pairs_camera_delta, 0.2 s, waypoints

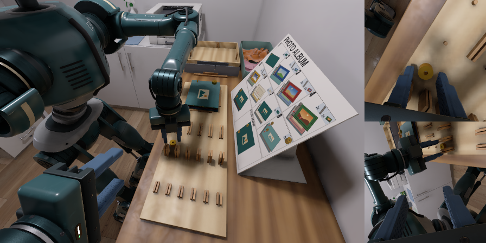R -113 82 277, 18 -29 94, -7 95 31, 51. L -33 55 543, 2 70 71, 99 -12 9, 33. Base. Camera 1316, -2 -71 -71

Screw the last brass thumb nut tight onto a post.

R: position x=+0 y=+0 z=+0 | L: position x=+1 y=+12 z=+9 rotation rx=-0.3 ry=+0.1 rz=+0.0 | base forward=+0 left=+0 turn_left=+0.0
